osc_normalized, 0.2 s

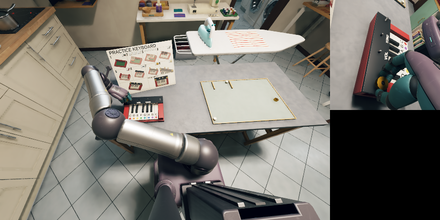R 438 372 77, -2 1 -100, -30 -95 -1, 22, tips 15 29 124, 23 68 126, 5 64 124, -10 43 56, -22 42 51. Base. Head -4 60. Camera 8 151 666, 50 -4 -87, -8 -100 0

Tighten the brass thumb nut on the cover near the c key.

[0.001, -0.004, -0.001, 0.001, -0.007, 0.643, 0.22, -0.001, -0.053, 0.000, 0.001, 0.044, -0.005, -0.001, 0.063, 0.001, 0.001, -0.001, 0.020, 0.003, -0.008, 0.009, 0.000, 0.000, 0.000, 0.000, 0.000]
